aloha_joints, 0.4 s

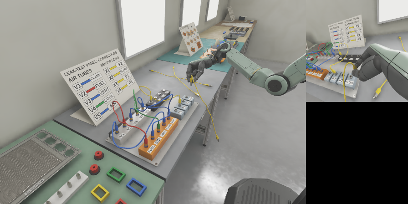R joints 28 23 85 55 -88 -2, 664 -55 982, -4 77 -64, 100 2 -4, 0, tips 21 42 148, 22 67 150, 9 54 75, -14 52 67. Torso joints 692. Base. Camera 373 808 1410, 45 -70 -55, -85 -53 -2
[0.481, 0.406, 1.482, 0.956, -1.537, -0.027, 0.00, 0.021, 0.042, 0.148, 0.022, 0.067, 0.150, 0.009, 0.054, 0.075, -0.014, 0.052, 0.067, 0.692, 0.000, 0.000, 0.000]

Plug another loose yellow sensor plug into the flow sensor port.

[0.481, 0.406, 1.483, 0.956, -1.537, -0.026, 0.00, 0.027, 0.067, 0.138, 0.027, 0.043, 0.139, 0.008, 0.054, 0.076, -0.014, 0.052, 0.067, 0.692, 0.000, 0.000, 0.000]
